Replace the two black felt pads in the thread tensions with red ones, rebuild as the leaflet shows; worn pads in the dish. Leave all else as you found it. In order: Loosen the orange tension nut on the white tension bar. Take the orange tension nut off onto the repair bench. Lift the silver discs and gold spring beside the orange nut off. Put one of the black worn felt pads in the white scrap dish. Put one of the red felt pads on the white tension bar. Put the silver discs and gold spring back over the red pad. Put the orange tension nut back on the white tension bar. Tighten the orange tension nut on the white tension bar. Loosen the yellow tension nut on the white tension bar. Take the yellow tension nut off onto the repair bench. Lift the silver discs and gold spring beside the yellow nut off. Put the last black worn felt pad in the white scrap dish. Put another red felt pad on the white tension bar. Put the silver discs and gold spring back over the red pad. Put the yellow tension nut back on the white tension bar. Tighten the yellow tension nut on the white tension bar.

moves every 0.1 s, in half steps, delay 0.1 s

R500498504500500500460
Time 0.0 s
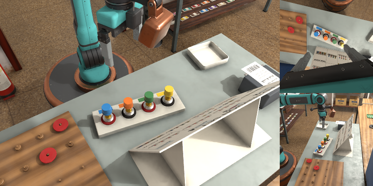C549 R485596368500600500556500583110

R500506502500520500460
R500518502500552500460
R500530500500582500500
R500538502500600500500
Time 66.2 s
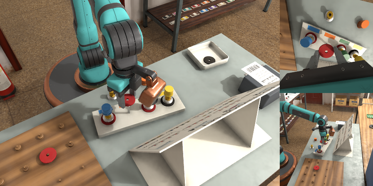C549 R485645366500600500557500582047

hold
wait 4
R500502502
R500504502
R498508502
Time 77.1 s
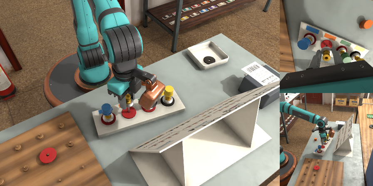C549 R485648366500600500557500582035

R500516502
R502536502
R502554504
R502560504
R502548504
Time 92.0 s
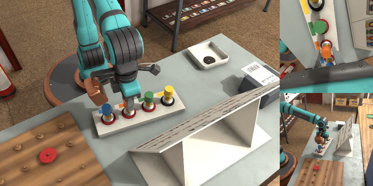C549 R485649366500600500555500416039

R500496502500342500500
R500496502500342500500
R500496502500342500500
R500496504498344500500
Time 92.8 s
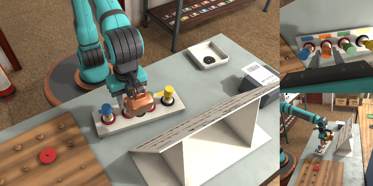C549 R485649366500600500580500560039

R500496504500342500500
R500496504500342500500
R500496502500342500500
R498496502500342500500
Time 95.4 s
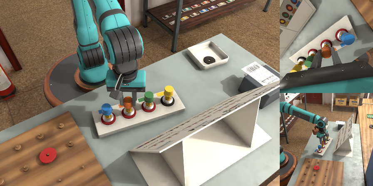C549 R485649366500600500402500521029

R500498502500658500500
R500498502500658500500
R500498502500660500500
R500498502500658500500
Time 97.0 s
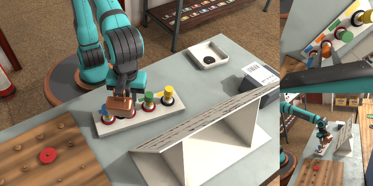C549 R485649366500600500594500465029

R498498502500656500500
R498498502500656500500
R498498502500658500500
R498498502500658500500
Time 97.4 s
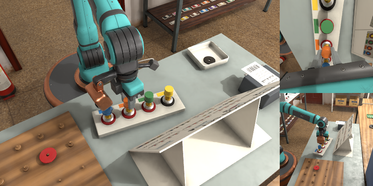C549 R486649366500600500539500408029

R498498502500658500500
R498498502500658500500
R498496502500658500500
R498496502500630500500
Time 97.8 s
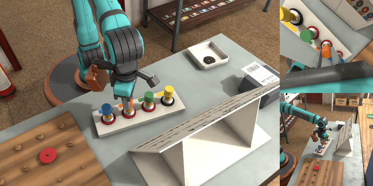C549 R485649366500600500468500405029

R498496502500584500500
R498496502500542500500
hold
hold
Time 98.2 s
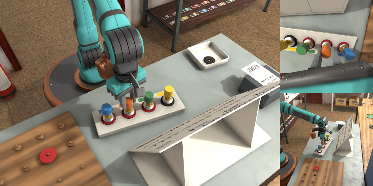C549 R485649366500600500423500436029

hold
R498496502500500500514
R498496502500500500509
R500496502500498500500
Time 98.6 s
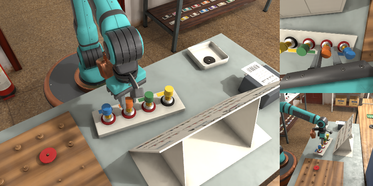C549 R485649366500600500421500439039

R500498504500470500500
R500498504498426500500
R500498504498384500500
R500496504498358500500
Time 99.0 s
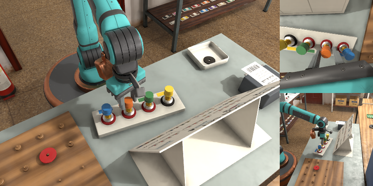C549 R485649366500600500429500430038

R500496504500348500500
R500498502500344500500
R498498502500342500500
R498498502498342500500
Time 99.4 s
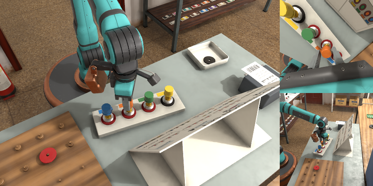C549 R485649366500600500496500400038

R498498502498342500500
R500496502498342500500
R500496502500342500500
R500496502500342500500
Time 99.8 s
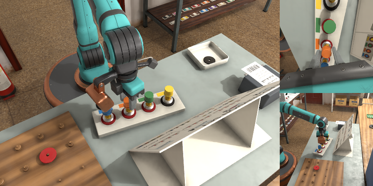C549 R485649366500600500578500437038

R500498502500344500500
R500498502500344500500
R500498502500344498500
R500496502500342498500
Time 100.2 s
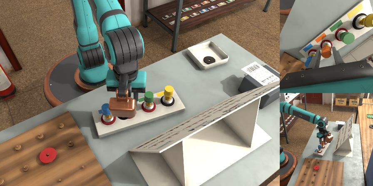C549 R485649366500600500599500513038

R500496502500342498500
R498496502498342498500
R498498502498342500500
R498498504500342500500
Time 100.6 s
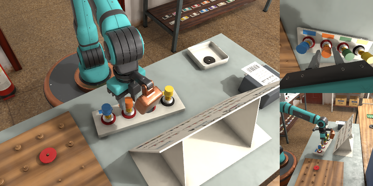C549 R485649366500600500566500576038

R500498504500342500500
R500498504500342500500
R500498502500342500500
R500498502500342500500
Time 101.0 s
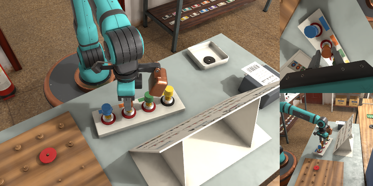C549 R485649366500600500489500599038

R500498502500344500500
R500498502500344500500
R498498504500344500500
R500498504500342500500
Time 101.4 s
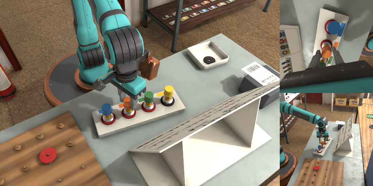C549 R485649366500600500414500551038

R500498504500370500500
R500496502500414500500
hold
hold
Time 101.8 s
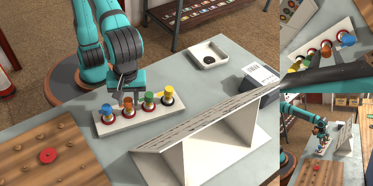C549 R486649366501600500400501492038

hold
hold
R500498504500500500462
hold
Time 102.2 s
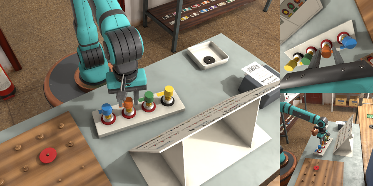C549 R485649366500600500401500485038

hold
hold
hold
R500498504500530500500
R500498502500574500500
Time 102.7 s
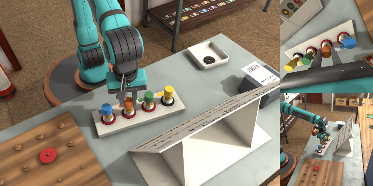C549 R485649366500600500401500486029

R500498502500616500500
R500498502500642500500
R500498502500652500500
R500498502500656500500
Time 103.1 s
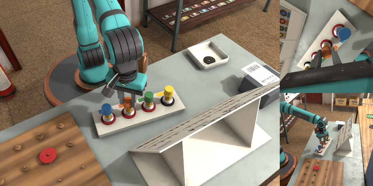C549 R485649366500600500413500549029

R500498502500658500500
R500498502500658500500
R500498502500658500500
R500498502500658500500
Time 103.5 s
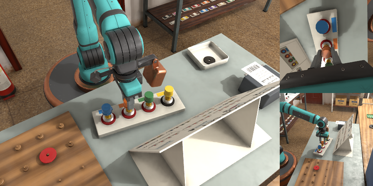C549 R485649366500600500477500597029

R500498502500658500500
R500498502500658500500
R500498502500656500500
R500498502500656500500
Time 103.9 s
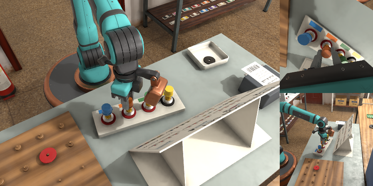C549 R485649366500600500556500583029

R500498502500658500500
R500498502500658498500
R500498502500658498500
R500498502500658498500
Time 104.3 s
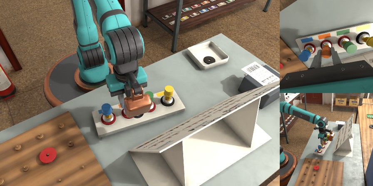C549 R485649366500600500599500516029

R500498502500658498500
R500498502500658498500
R500498502500658498500
R500498502500658498500
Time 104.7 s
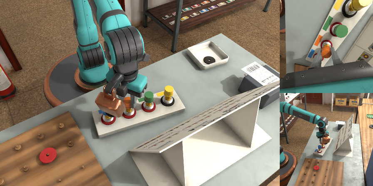C549 R485649366500600500579500438029

R500498502500658498500
R500498502500658500500
R500498502500658500500
R500498502500658500500
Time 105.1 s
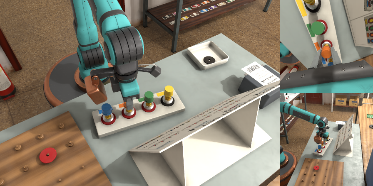C549 R485649366500600500508500400029

R500498502500658500500
R500496502500656500500
R500496502500628500500
R500496502500584500500
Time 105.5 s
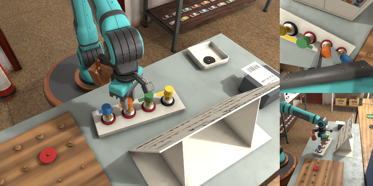C549 R485649366500600500434500425029

hold
hold
hold
hold
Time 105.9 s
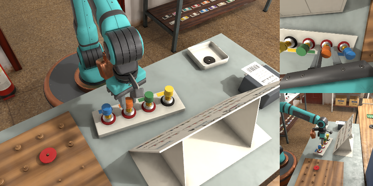C549 R485649366500600500422500438029

R500496502500500500515
R500496502500500500509
hold
hold
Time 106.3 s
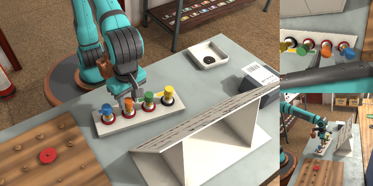C549 R486649366500600500421500438038

hold
R498498502500470500500
R498498502498426500500
R500498502498384500500
R500496502498358500500
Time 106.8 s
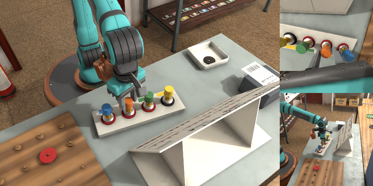C549 R485649366500600500441500419038

R500496502500348500500
R500496502500344500500
R500498502500344500500
R500498504498342500500
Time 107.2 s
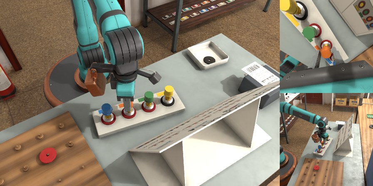C549 R486649366500600500506500400038

R498498504498342500500
R498498504498342500500
R498498504500342500500
R498498502500342500500
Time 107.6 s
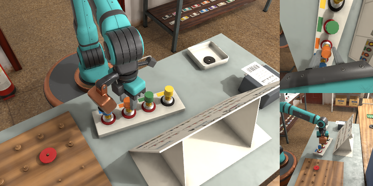C549 R485649366500600500584500445038

R498498502500342500500
R498496502500344500500
R500496502500344498500
R500496504500344498500
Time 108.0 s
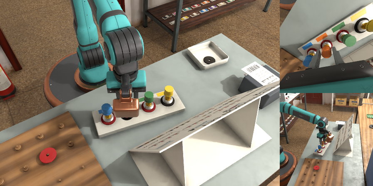C549 R485649366500600500599500514038

R500498502500342498500
R500498502500342500500
R500498502498342500500
R500498502500342500500
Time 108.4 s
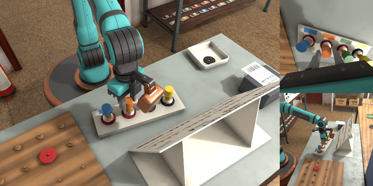C549 R485649366500600500549500587038

R500496504500342500500
R498496504500342500500
R498496502500342500500
R498496502500342500500
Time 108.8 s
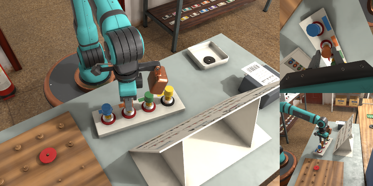C549 R485649366500600500479500598038

R498496502500342500500
R500498502500344500500
R500498502500344500500
R500498502500344500500
